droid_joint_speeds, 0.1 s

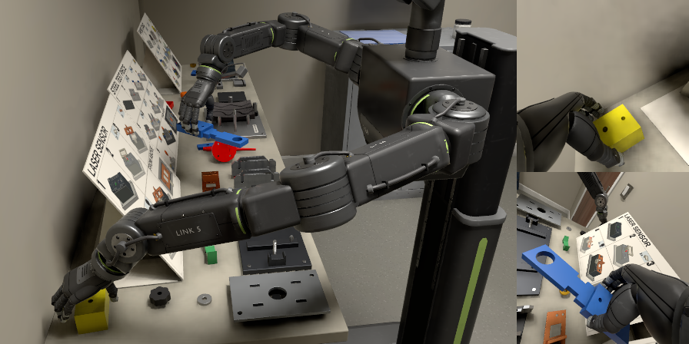R joints 107 65 -103 111 101 -53 -6, 501 -209 183, 0 0 -100, 64 77 0, 44, tips 11 11 105, 18 67 105, 3 67 105, -11 67 103, -23 63 91. L joints 89 32 -113 53 96 -31 35, 720 237 44, 2 -26 -97, -99 -10 0, 68, tips 13 0 105, 17 -80 106, 4 -80 106, -10 -80 102, -23 -80 90. Torso joints 681. Base. Camera 509 919 644, -12 -88 -47, -99 13 0

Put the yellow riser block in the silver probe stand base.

[0.00, 0.00, 0.00, 0.00, 0.00, 0.00, 0.00, 0.64, 0.000, 0.000, 0.000, 0.000, 0.000, 0.000, 0.000, 0.000, 0.000, 0.000, 0.000, 0.000, 0.001, -0.014, 0.000, 0.02, -0.01, -0.04, 0.00, 0.04, 0.01, -0.01, 0.18, 0.000, -0.022, 0.008, 0.000, 0.000, 0.000, 0.000, 0.000, 0.000, 0.000, 0.000, 0.000, 0.000, 0.025, 0.003, -0.002, 0.000, 0.000, 0.00]
